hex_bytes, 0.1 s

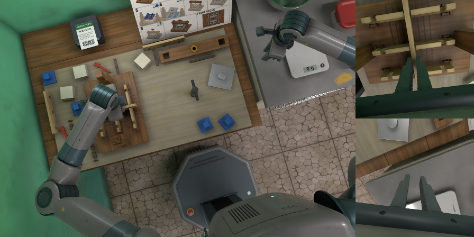R 354 1034 359, 1 100 0, 26 0 97, 24. L -233 1105 152, 1 100 0, -25 0 97, 9. Base. Camera 1199, 0 100 10, 100 0 0

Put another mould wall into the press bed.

800800800800800800CF67FF7FF827800800800FFF800800800
